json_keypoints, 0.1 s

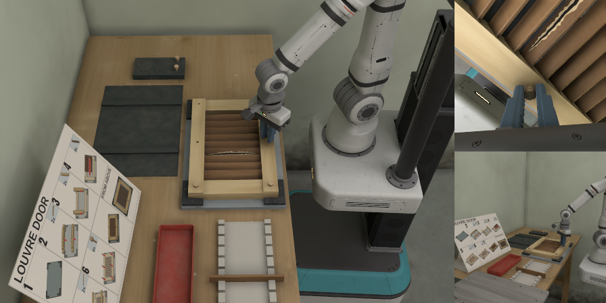R 315 99 55, 0 0 -100, 78 -62 0, 13. Base. Camera 374 1135 1175, 3 -66 -75, -100 -5 0
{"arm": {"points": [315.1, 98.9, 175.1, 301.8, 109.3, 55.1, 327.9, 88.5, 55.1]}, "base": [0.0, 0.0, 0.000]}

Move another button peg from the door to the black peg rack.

{"arm": {"points": [316.1, 99.2, 176.8, 311.1, 108.2, 56.9, 320.5, 90.2, 56.8]}, "base": [0.2, 0.0, 0.000]}
